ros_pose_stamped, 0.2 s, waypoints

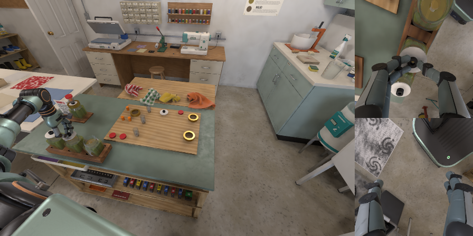R 51 -300 639, -18 -4 -98, 61 78 -15, 126, tips 0 -75 146, 12 74 147, -12 74 147. L 358 746 1020, 0 0 -100, -88 -48 0, 11, tips 0 14 145, 12 -15 146, -12 -13 146. Base. Camera 128 32 1588, 67 26 -69, 37 -93 0
right_pose: {position: {x: 0.0511, y: -0.3001, z: 0.6395}, orientation: {x: -0.328, y: -0.940, z: 0.050, w: 0.077}}
right_gripper: {position: 0.1261}
right_thumb: {thumb_x: 0.0000, thumb_y: -0.0749, thumb_z: 0.1456}
right_index: {index_x: 0.0115, index_y: 0.0737, index_z: 0.1467}
right_middle: {middle_x: -0.0115, middle_y: 0.0737, middle_z: 0.1467}
left_pose: {position: {x: 0.3580, y: 0.7461, z: 1.0203}, orientation: {x: -0.860, y: 0.511, z: -0.001, w: 0.001}}
left_gripper: {position: 0.0112}
left_thumb: {thumb_x: 0.0000, thumb_y: 0.0144, thumb_z: 0.1448}
left_index: {index_x: 0.0115, index_y: -0.0150, index_z: 0.1461}
left_middle: {middle_x: -0.0115, middle_y: -0.0128, middle_z: 0.1456}
base: {forward: 0.0000, left: 0.0000, turn_left: 0.000}

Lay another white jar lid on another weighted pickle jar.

right_pose: {position: {x: 0.0512, y: -0.2997, z: 0.6396}, orientation: {x: -0.328, y: -0.940, z: 0.047, w: 0.077}}
right_index: {index_x: 0.0115, index_y: 0.0736, index_z: 0.1468}
right_middle: {middle_x: -0.0115, middle_y: 0.0736, middle_z: 0.1468}
left_pose: {position: {x: 0.3582, y: 0.7457, z: 1.0136}, orientation: {x: -0.860, y: 0.511, z: -0.002, w: 0.001}}
left_gripper: {position: 0.0000}
left_thumb: {thumb_x: 0.0000, thumb_y: 0.0022, thumb_z: 0.1392}
left_index: {index_x: 0.0115, index_y: -0.0038, index_z: 0.1418}
left_middle: {middle_x: -0.0115, middle_y: -0.0050, middle_z: 0.1423}
base: {forward: 0.0000, left: -0.0001, turn_left: 0.000}
